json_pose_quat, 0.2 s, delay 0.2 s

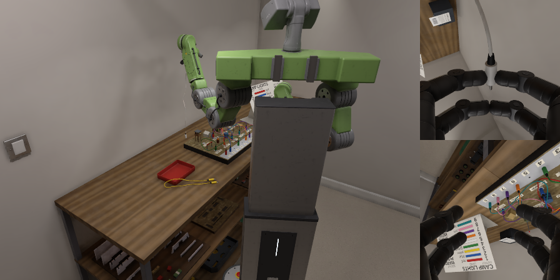R 528 -14 253, 56 12 -82, -21 98 0, 60, tips 18 -38 147, 18 38 146, -18 38 146, -18 -38 146. L 708 447 555, 90 0 -44, 23 85 48, 6, tips 19 12 130, 18 -11 130, -18 -7 128, -18 7 128. Base. Camera -1040 197 921, 88 8 -47, 8 -100 0
{"right": {"position": [0.528, -0.014, 0.253], "rotation": [0.300, -0.100, 0.948, 0.032], "gripper": 0.060, "thumb": [0.018, -0.038, 0.147], "index": [0.018, 0.038, 0.146], "middle": [-0.018, 0.038, 0.146], "ring": [-0.018, -0.038, 0.146]}, "left": {"position": [0.708, 0.447, 0.555], "rotation": [0.506, 0.235, 0.817, 0.148], "gripper": 0.006, "thumb": [0.019, 0.012, 0.130], "index": [0.018, -0.011, 0.130], "middle": [-0.018, -0.007, 0.128], "ring": [-0.018, 0.007, 0.128]}, "base": [0.000, 0.000, 0.000]}

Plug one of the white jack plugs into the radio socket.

{"left": {"position": [0.721, 0.380, 0.630], "rotation": [0.572, 0.237, 0.771, 0.147], "gripper": 0.000, "thumb": [0.019, 0.008, 0.128], "index": [0.018, -0.004, 0.126], "middle": [-0.018, -0.006, 0.128], "ring": [-0.018, 0.005, 0.128]}}
